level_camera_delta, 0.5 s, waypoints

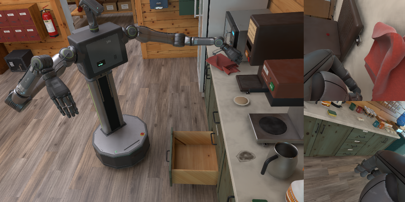R -489 700 874, 0 100 0, 63 0 -78, 114, tips 18 -13 147, 25 124 148, 5 125 149, -15 125 145, -33 123 122. L 627 999 1655, 62 74 25, -33 -4 94, 0, tips 17 -48 148, 20 -62 150, 7 -52 83, -12 -48 74, -26 -47 67. Camera 1947, -6 63 78, 100 10 0

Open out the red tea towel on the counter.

R500500500500500500500 L491498529492496501519t501519500i499481500m500500505r500500504l500500504
